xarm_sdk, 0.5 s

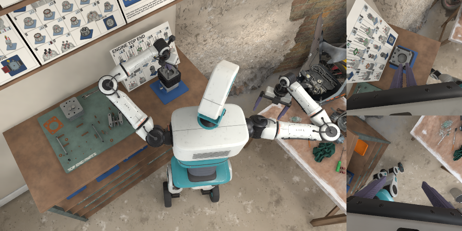R 196 -388 179, -18 10 -98, -50 -87 0, 128. L 481 140 289, 27 -16 -95, -50 -87 0, 10. Base. Camera -411 228 1465, 44 -6 -89, -10 -99 2
right.set_servo_cartesian([196.4, -388.1, 179.0, 180.0, 11.8, -29.9])
right.set_gripper_position(850)
left.set_servo_cartesian([480.7, 140.0, 289.0, -179.9, -18.3, -30.0])
left.set_gripper_position(68)
base.move(0.0, 0.0, 0.0)

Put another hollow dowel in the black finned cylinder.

right.set_servo_cartesian([196.4, -388.0, 179.0, 180.0, 11.8, -29.9])
left.set_servo_cartesian([481.0, 139.6, 280.6, -179.9, -18.3, -30.0])
left.set_gripper_position(0)
base.move(-0.1, 0.0, 0.0)
